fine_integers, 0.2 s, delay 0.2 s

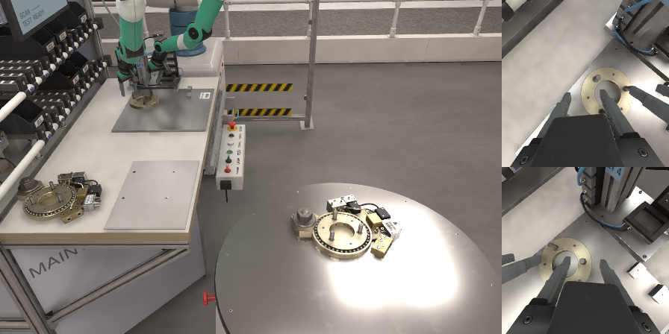R 465 -62 60, 47 11 -87, 0 -99 -12, 56. L 464 68 60, 39 -11 -91, 0 -99 12, 56. Base. Camera -1254 843 907, 60 -54 -59, -68 -73 -2
46502,-6232,6002,-29325,497,-7377,5646,46410,6839,5980,29595,421,6053,5600,0,0,0

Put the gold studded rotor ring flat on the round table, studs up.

46423,-5549,6079,-29838,265,-5837,5646,46450,5510,5882,29806,297,5835,5600,-2,-4,-1
